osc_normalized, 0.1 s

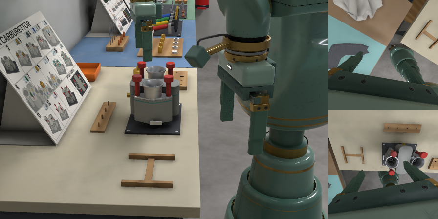R 411 -19 235, 0 0 -100, -2 -100 0, 109. L 335 431 222, 0 0 -100, 0 -100 0, 110. Base. Camera 590 1008 529, -20 -89 -40, -98 22 -1

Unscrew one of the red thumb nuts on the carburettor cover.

[0.001, -0.006, -0.009, 0.000, 0.000, -0.218, -0.87, 0.000, 0.000, 0.000, 0.000, 0.000, 0.000, -1.00, 0.000, 0.000, 0.000]
